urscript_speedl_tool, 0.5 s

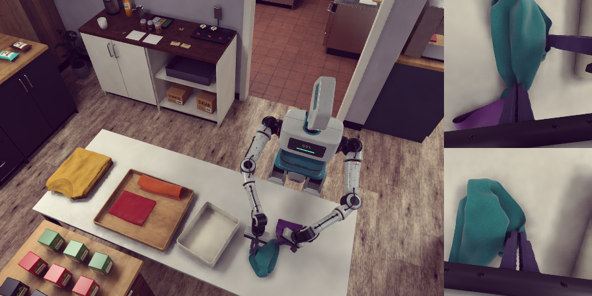R 166 1705 659, -9 96 -25, -93 1 36, 6. L 304 1699 705, -46 87 18, -81 -50 32, 2. Base. Camera 1721, 0 77 64, 100 1 0

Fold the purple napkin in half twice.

speedl(in_tool([0.000, -0.001, 0.000, 0.00, 0.00, 0.01]), a=5) # right
rq_move(254) # right
speedl(in_tool([0.000, 0.000, 0.000, 0.00, 0.00, 0.00]), a=5) # left
rq_move(253) # left
set_base([0.000, 0.000, 0.000])
